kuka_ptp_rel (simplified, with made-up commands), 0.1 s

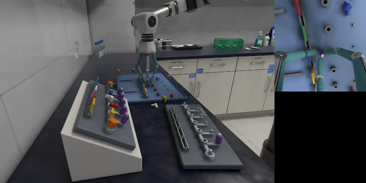R joints 46 82 -62 90 -96 74 67, 427 -507 38, 0 0 -100, -50 86 0, 20, tips 0 -17 199, 14 8 199, -14 8 200. Torso joints 441. Base. Camera 867 217 326, -43 -82 -38, -88 47 -2

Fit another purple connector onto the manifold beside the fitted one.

PTP_REL {A1 -0.08, A2 -0.01, A3 0.00, A4 -0.10, A5 0.01, A6 -0.09, A7 -0.09}
